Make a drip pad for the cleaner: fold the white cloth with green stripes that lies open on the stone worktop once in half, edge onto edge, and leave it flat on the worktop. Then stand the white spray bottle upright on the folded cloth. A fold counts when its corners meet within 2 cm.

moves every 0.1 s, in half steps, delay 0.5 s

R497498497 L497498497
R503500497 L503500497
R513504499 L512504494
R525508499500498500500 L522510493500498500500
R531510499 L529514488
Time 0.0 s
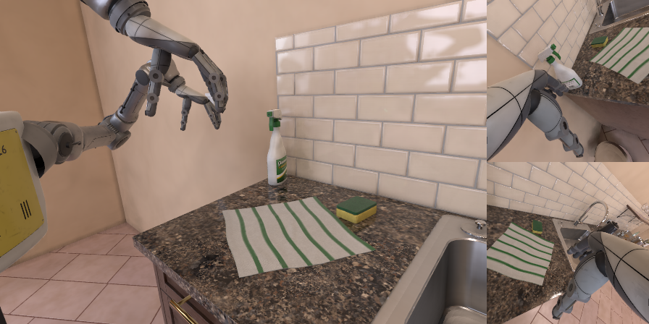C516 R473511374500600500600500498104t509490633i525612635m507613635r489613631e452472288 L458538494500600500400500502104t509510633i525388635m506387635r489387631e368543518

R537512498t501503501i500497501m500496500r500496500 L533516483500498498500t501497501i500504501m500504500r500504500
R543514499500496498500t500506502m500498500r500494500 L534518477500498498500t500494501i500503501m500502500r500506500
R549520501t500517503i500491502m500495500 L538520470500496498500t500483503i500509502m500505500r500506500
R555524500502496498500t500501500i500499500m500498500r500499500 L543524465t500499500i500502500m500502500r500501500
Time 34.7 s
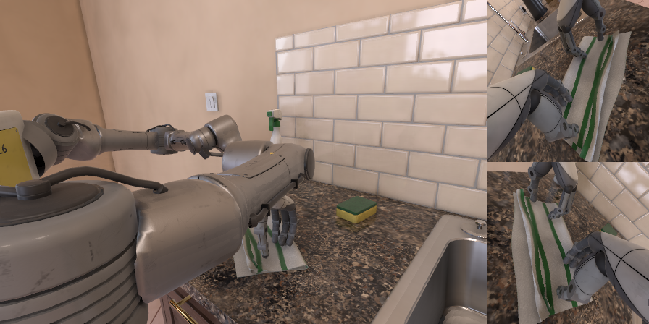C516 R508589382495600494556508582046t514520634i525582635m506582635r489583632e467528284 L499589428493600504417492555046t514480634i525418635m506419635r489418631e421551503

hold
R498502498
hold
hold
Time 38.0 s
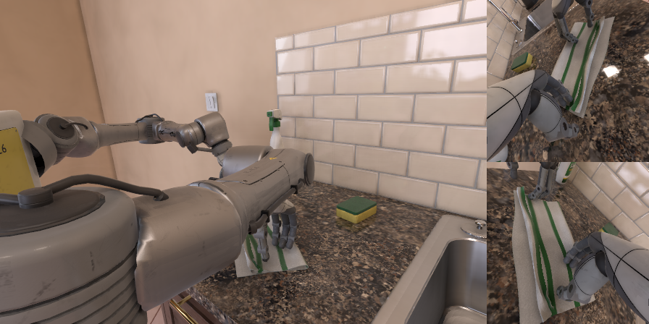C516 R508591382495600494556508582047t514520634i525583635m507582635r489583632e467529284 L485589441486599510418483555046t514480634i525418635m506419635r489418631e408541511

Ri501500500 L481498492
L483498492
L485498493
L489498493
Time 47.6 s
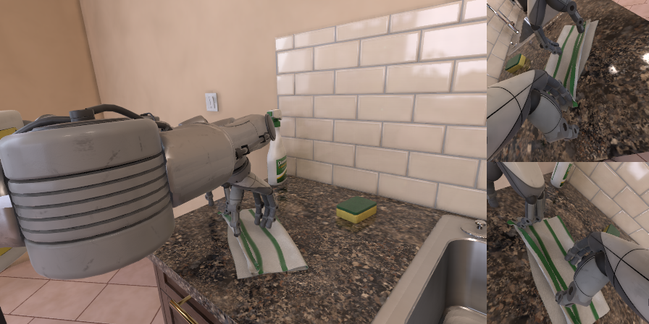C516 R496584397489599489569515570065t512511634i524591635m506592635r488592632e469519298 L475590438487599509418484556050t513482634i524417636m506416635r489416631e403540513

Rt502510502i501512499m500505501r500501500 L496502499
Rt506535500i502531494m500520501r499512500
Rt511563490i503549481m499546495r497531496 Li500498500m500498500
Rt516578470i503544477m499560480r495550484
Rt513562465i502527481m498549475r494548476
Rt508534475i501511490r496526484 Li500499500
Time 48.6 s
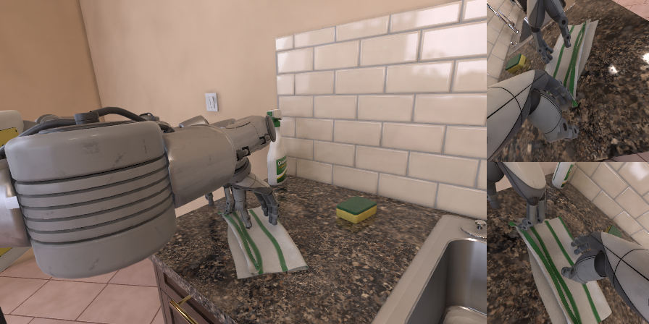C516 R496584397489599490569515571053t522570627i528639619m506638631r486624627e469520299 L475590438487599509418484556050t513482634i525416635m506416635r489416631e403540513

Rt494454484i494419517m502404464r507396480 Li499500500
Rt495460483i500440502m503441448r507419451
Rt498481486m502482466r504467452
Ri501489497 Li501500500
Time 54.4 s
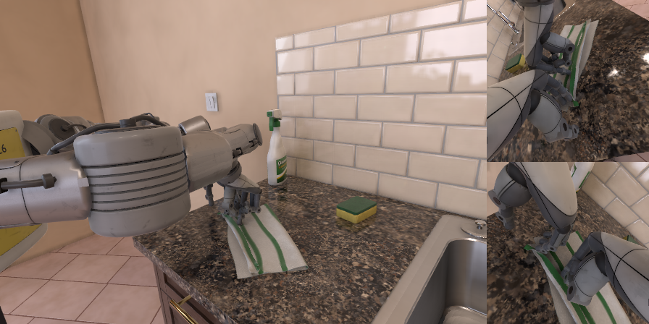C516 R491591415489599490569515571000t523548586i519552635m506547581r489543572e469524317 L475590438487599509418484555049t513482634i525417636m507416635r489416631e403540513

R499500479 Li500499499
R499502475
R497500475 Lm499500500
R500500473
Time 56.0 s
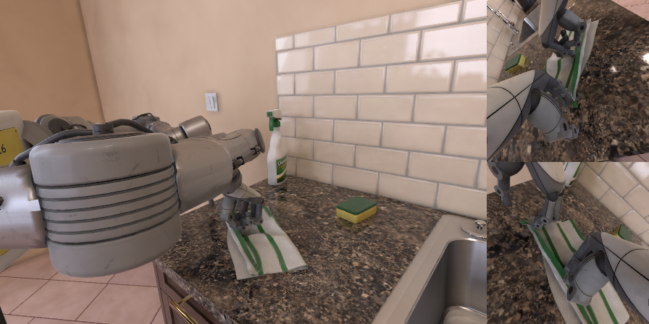C516 R491592401489599490569515571000t523548586i519552634m506547581r489543572e470523302 L475590437487599509419484556049t513482634i525416636m506417636r489416631e403540513

R500500490 Lm500500499
Li501501499
hold
hold
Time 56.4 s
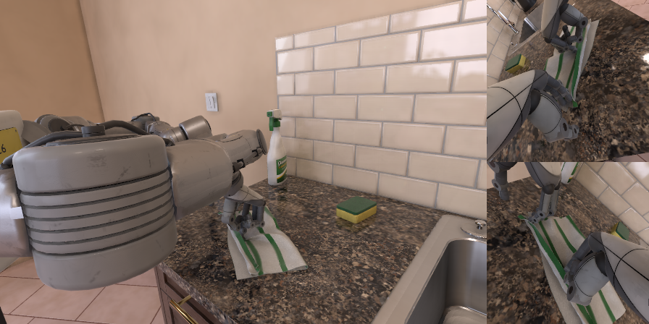C516 R492591397489599490569515571000t523548586i519552635m506547581r489543572e469523299 L475590438487599509418484556049t513482634i525416636m506417636r489416631e403540513

hold
R498496498
R498494498 Lm500499501
R497496493 Li499501500
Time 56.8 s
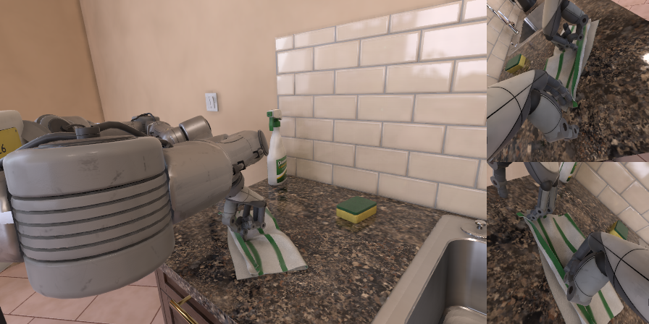C516 R492591396489599490569515571000t523548586i519552635m506547581r489543572e469523297 L475590438487599509418484556049t513482634i525416635m506417635r489416631e403540513

R498498491 L496502499i499500501m501499501
R500498490
R501496486
R502498484 L496504499
R500500482 Lm500498500
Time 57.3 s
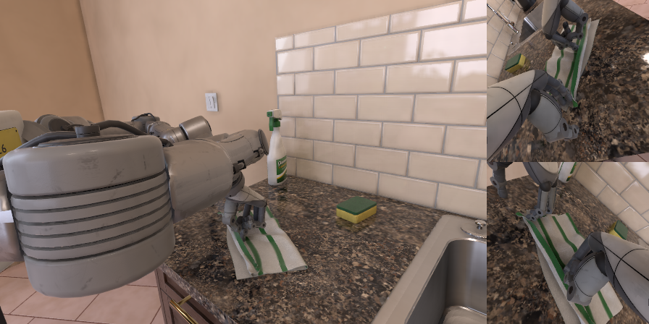C516 R492591395489599490569515571000t523548586i519552634m506547581r489543572e469522297 L476590438487599509418484555049t513482634i526417635m506417635r489416631e403540513

R501498478 Li500499500
R503496476
R504496474 L496502499m499498501
R504498474
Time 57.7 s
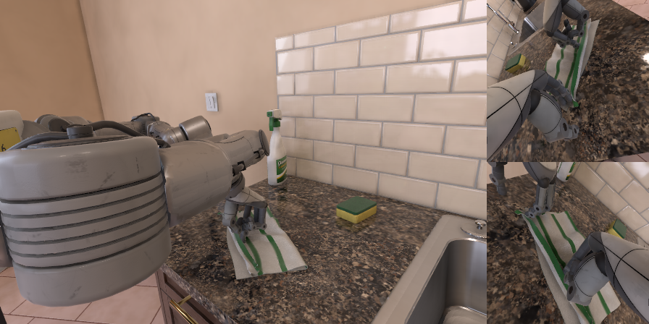C516 R493591393489599490569515571000t523548586i519552634m506547581r489543572e469522295 L475590438487599509418484556049t513482634i525417636m507417635r489416631e403540513

R504498472
R504498474
R506498473 L498504500i500499500
R506500473
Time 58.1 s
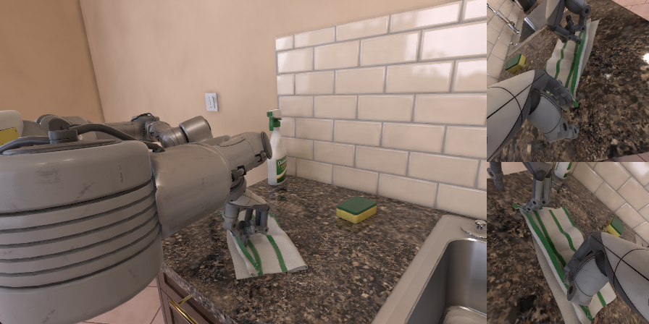C516 R493591389489599490569515571000t523548586i519552634m506547581r489543572e469522291 L475590438487599509418484556049t513482634i525417635m507416635r489416631e403540513

R506500473
R506498473
R506498475
R505498477 Lm500498501
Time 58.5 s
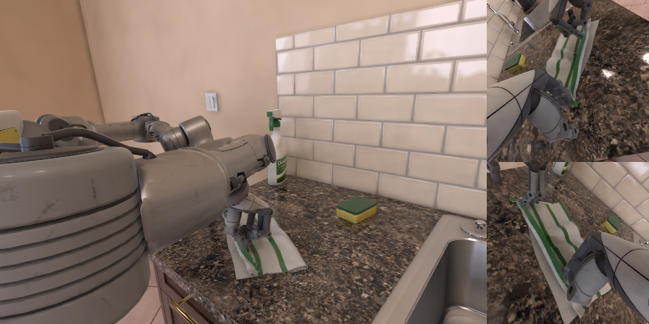C516 R495591383489599490569515571000t523548586i519552634m506547581r489543572e468522286 L475590438487599509418484556049t513482634i525417635m506416635r489416631e403540513

R505498479
R504500480 Li500498501
R504500482
R504498484
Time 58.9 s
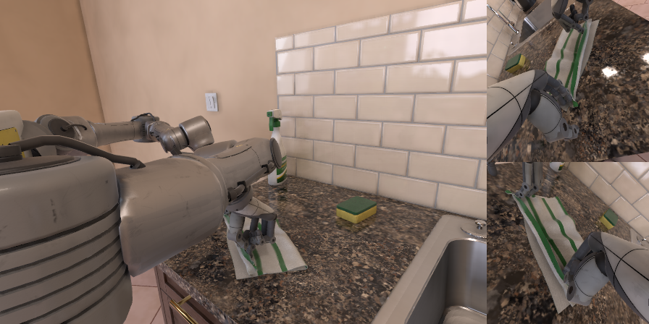C516 R496591378489599490569515571000t523548586i519552634m506547581r489543572e467522282 L475590438487599509418484556049t513482634i525417635m506416635r489416631e403540513

R503498488 Lm501498500
R502500492 L496502499i500498500
hold
R498498498 Li500498500
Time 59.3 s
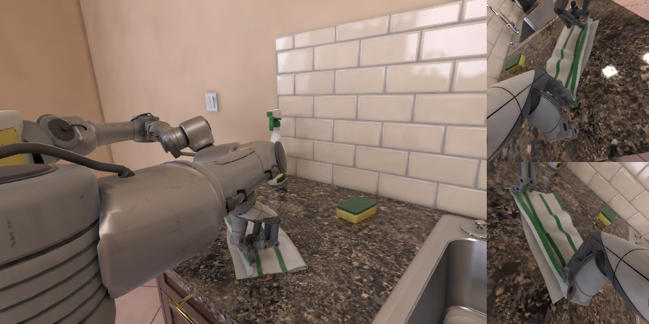C516 R498591374489599490569515571000t523548586i519552634m506547581r489543572e466522278 L475590438487599509418484556049t513482634i525417636m506416635r489416631e403540513

Lm500499501
hold
Lm499499501
R498498498
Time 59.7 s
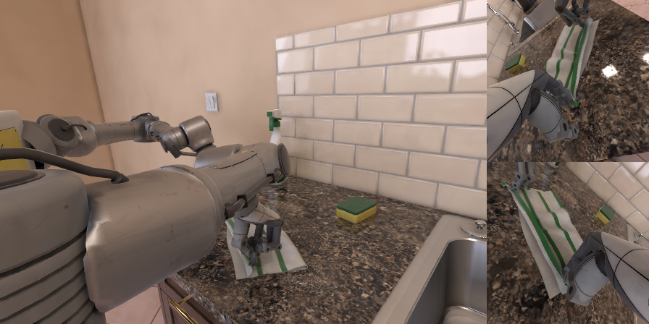C516 R498591372489599490569515571000t523548586i519552634m506547581r489543572e465522276 L475590438487599509418484556050t513482634i525416636m507416635r489416631e403540513

R499500494 Lm499499500
R500500490 L498504500
R499500487
R499498487 L498502500m500499500
R501500488
R501500486
R501500486 Li500498500
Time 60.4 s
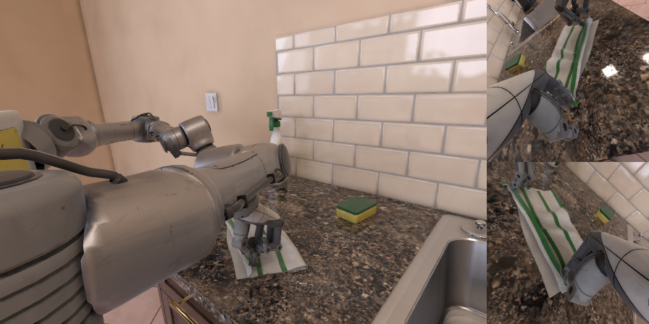C516 R499591371489599490569515571000t523548586i519552634m506547581r489543572e465522276 L475590438487599509418484556050t513482634i525416636m506416635r489416631e403540513

R501498488 Lm501500501
R501498488 L498504500
R501500486
R501500486
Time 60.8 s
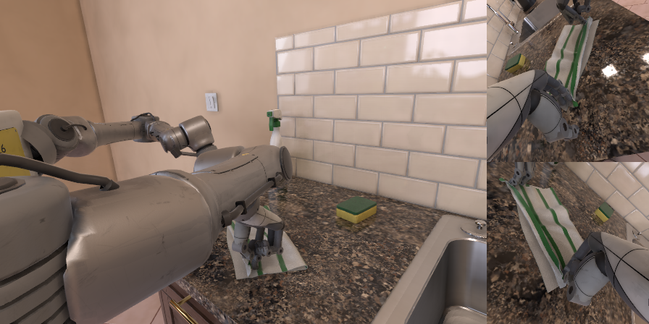C516 R499591369489599490569515571000t523548586i519552634m506547581r489543572e464523274 L475590438487599509418484556050t513482634i525416636m506416635r489416631e403540513

R499498485 Lm500499500
R499498487
R501498488
R501498488
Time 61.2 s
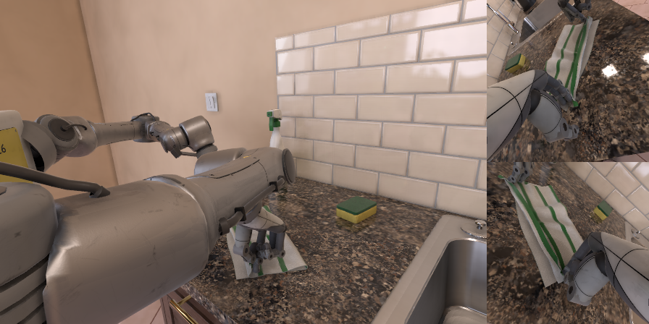C516 R499591366489599490569515571000t523548586i519552634m506547581r489543572e464523271 L475590438487599509418484556049t513482634i525416635m507417635r489416631e403540513

R501500486
R501500486
R501498488 Lm499499500
R500498490 L496502499
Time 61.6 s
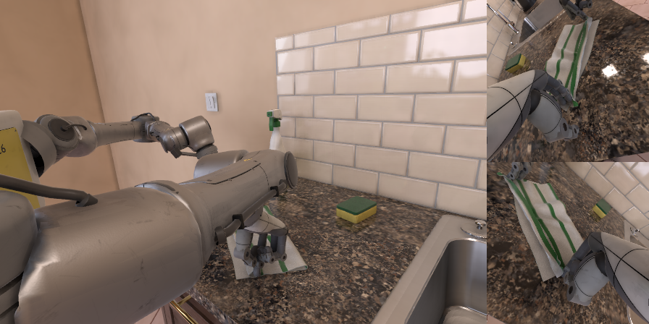C516 R500591364489599490569515571000t523548586i519552634m506547581r489543572e463523269 L475590438487599509418484556049t513482634i525416635m507416635r489416631e403540513

R499498487 Lm499499501
R499498487 Lm500499501
R500498490 Li501498500
hold
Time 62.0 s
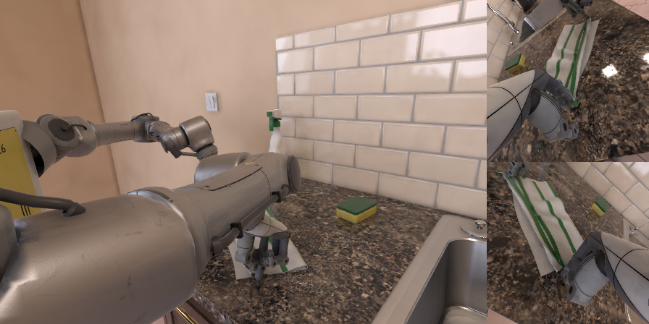C516 R500591361489599490569515571000t523548586i519552634m506547581r489543572e462523267 L475590438487599509418484556049t513482634i525416635m507416635r489416631e403540513

hold
L496504499i500499500
hold
R498494498
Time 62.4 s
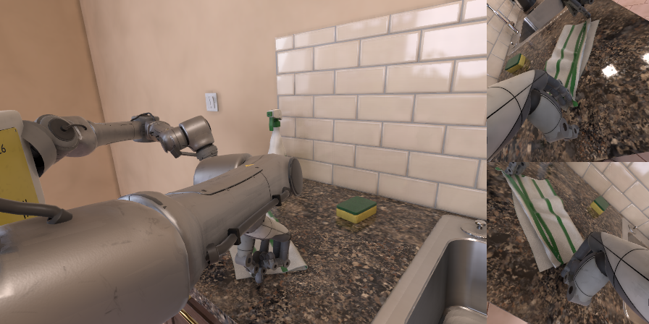C516 R501591359489599490569515571000t523548586i519552634m506547581r489543572e461523265 L475590438487599509418484556050t513482634i525416635m506416635r489416631e403540513

R498484500
R495472503 Li500499501
R491464512 L496502499
R486462524
R481466539498498500500 Lm501499500
R478472550
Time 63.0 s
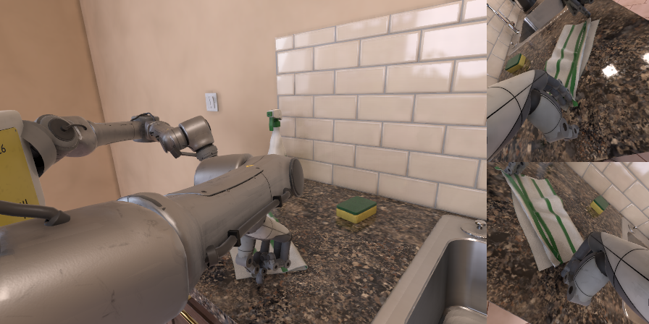C516 R501591359489599490569515571000t523548586i519552634m506547581r489543572e461523265 L475590438487599509418484555050t513482634i525416635m506416635r489416631e403540513

R479482559
R482490562500500502500
R481496565 Li500499500
R481498565 Li500500499
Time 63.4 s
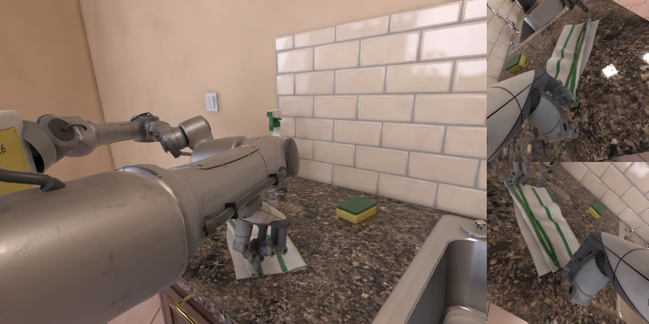C516 R499584362489599490569515571000t523548586i519552634m506547581r489543572e462519267 L475590438487599509418484555050t513482634i525416636m506416636r489416631e403540513

R482502564498500500500
R485504558 Lm499500500
R487504550 Li500500501
R489504541
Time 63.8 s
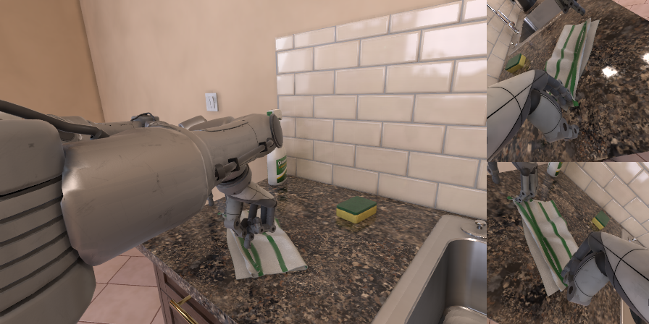C516 R496580374489599489568516571000t523548586i519552634m506547581r489543572e465516277 L475590438487599509418484555050t513482634i525416636m507416635r489416631e403540513

R491502533 Lm500500501
R493500523 L498504498
hold
L496504499
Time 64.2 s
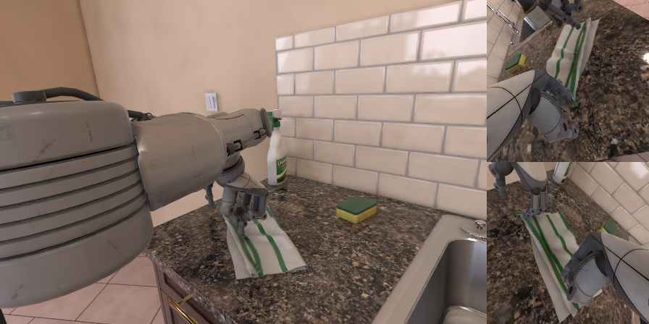C516 R492581388488598487568517571000t523548586i519552634m506547581r489543572e468516290 L475590438487599509418484555050t513482634i525416635m507416635r489416631e403540513

hold
L496502499
Rt500500502i500502501 Lm500498500
Rt499500514i498516504
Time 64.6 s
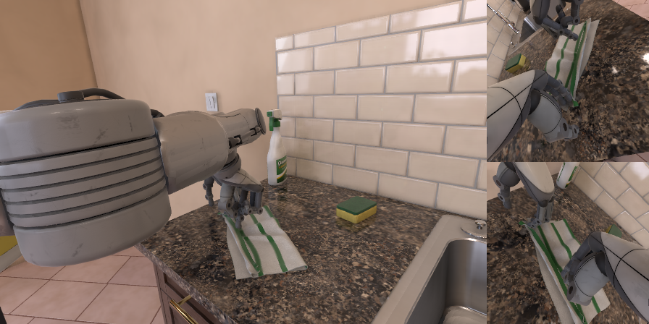C516 R491582395488598487568517571000t523548586i519552634m506547581r489543572e469516298 L475590438487599509418484556049t513482634i525417636m506417635r489416631e403540513

Rt494485538i497531505
Rt489457545i498551500
Rt488445530
Rt492457509i500524497
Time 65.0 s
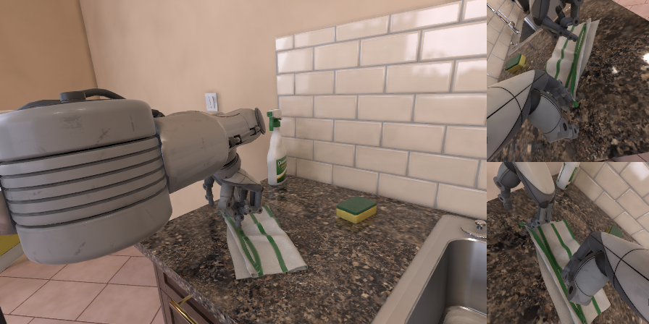C516 R491582395488599488568517571000t523548586i519552635m506547581r489543572e469516298 L475590438487599509418484555049t513482634i525417636m506417636r489416631e403540513

Rt497481499i500513497
Rt499493498i500511497
Li500500499
R498498500t500502500i500500499
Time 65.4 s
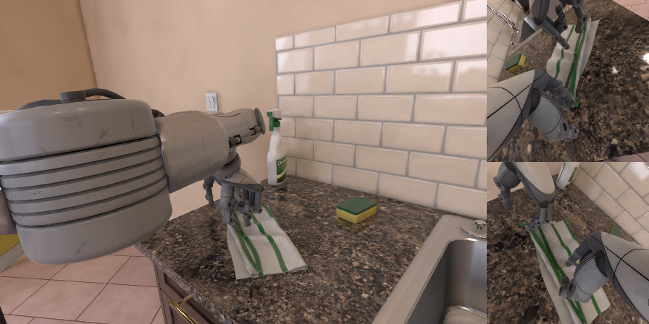C516 R491582395488599488568517571030t514522632i516590639m506547581r489543572e469516298 L475590438487599509418484555050t513482634i525416636m506416635r489416631e403540513

R495500503t501507501i500493501
R494500509t502510501i500490501
R493500513t502511500i500494499 Li500500501
R493500515t502510500 L496504499
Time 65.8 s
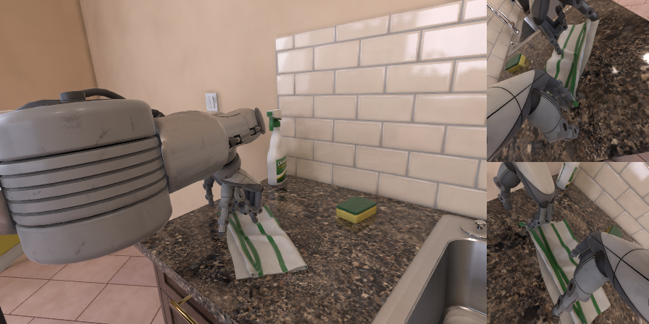C516 R491582395488599488568517571071t509491633i516609635m506547581r489543572e469516298 L475590438487599509418484555050t513482634i525416636m506416635r489416631e403540513

R492500517t502510500
R490502518t502510500i500497499 Lm500499501
R489504522t502511500i500493500 L498502500
R490504524t502510500i500490500
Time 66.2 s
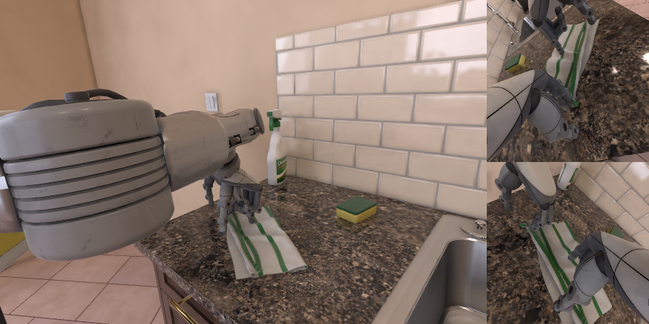C516 R490582397488599488568517571057t510499634i516598638m506547580r489543572e469516299 L475590438487599509418484555049t513482634i525416635m506416635r489416631e403540513

R490506524t501502500i500490500 L496504499
R489506522t500501500i500491500 Li500499500
R486508524t500501500i500496500
R489508522t500501500i500497500 L496502499
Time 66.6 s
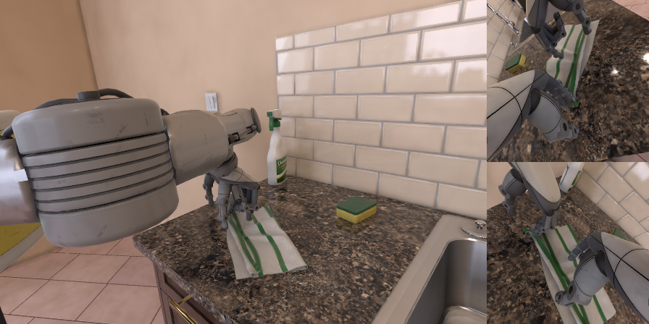C516 R489582401488599488568517571043t512512634i516596636m506547580r489543572e469516302 L475590438487599509418484555049t513482634i525417635m506416635r489416631e403540513

R490510518t500502500
R491512514t500501500i500495500r500500499
R492512510t501509499i501488498m500500497r500500497
R495512505t500501500i499500500m501500500r500499500
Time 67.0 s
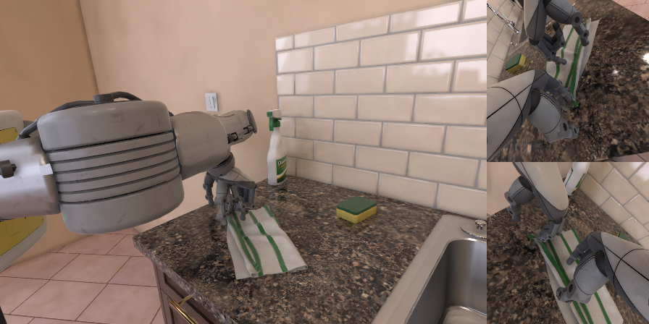C516 R487584407488599487568517571032t513517634i516584636m506547580r489543572e469517308 L475590438487599509418484556049t513482634i525417635m506417635r489416631e403540513

R498510502i499504500m500500501r500500501
R498506500
Ri500502500
hold
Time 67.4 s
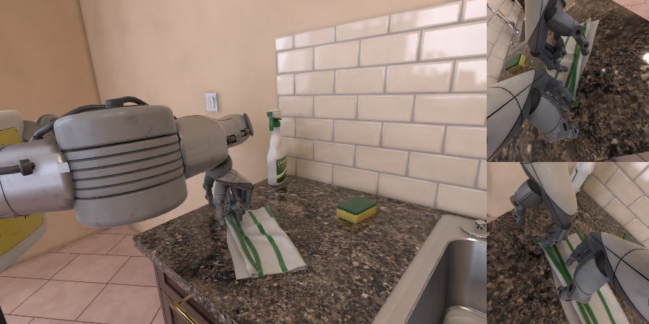C516 R485587411488599487568517571028t513519634i517580636m506547580r489544571e469518312 L475590438487599509418484555050t513482634i525416635m506416635r489416631e403540513

hold
R497500497
R495502495
R495504495
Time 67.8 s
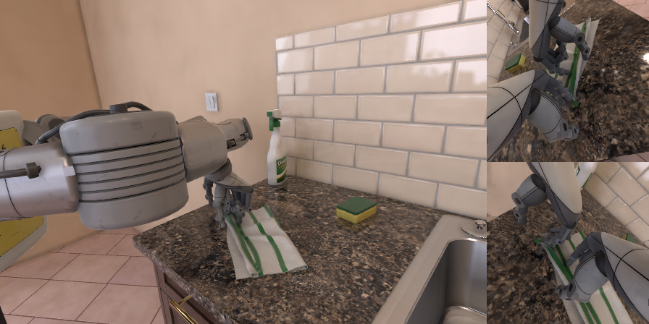C516 R485589411488599488568517571028t514520634i516582635m507547580r489543571e469520313 L475590438487599509418484555050t513482634i525416635m506416635r489416631e403540513

R495504495
R495502495
R495500493
R496500489 Lm500498500
R497500487
R497500485
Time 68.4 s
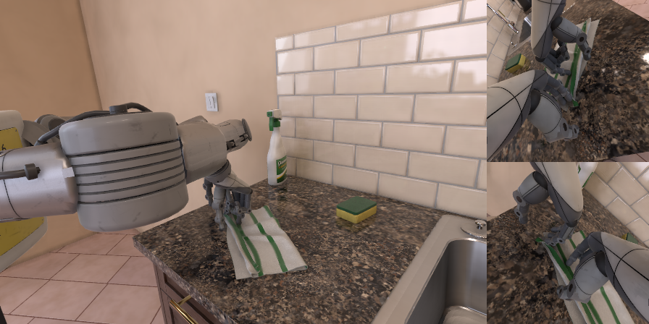C516 R485589411488599488568517571028t514520634i516582635m506547580r489543571e469520313 L475590438487599509418484555050t513482634i525416635m506416635r489416631e403540513

R496500483 Li500501500
R497498479 L498504498
R497498477i500499500 Lm501499500
R497500475
